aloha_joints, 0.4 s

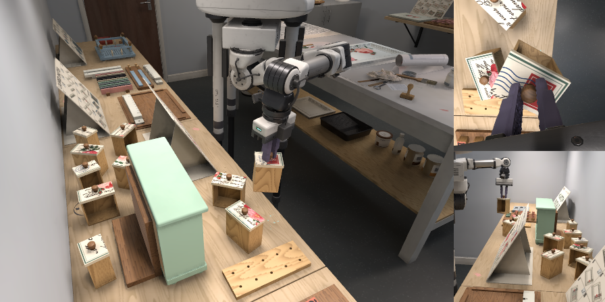R joints -70 111 83 95 64 97 97, 708 153 249, -6 -5 -100, -82 58 2, 16. Torso joints 667. Base. Camera 1406 208 718, -81 -20 -55, -24 97 0
[-1.214, 1.933, 1.447, 1.658, 1.121, 1.685, 1.694, 0.15, 0.667, 0.000, 0.000, 0.000]

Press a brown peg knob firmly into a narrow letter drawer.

[-1.216, 1.956, 1.454, 1.662, 1.014, 1.676, 1.399, 0.00, 0.667, 0.000, 0.000, 0.000]
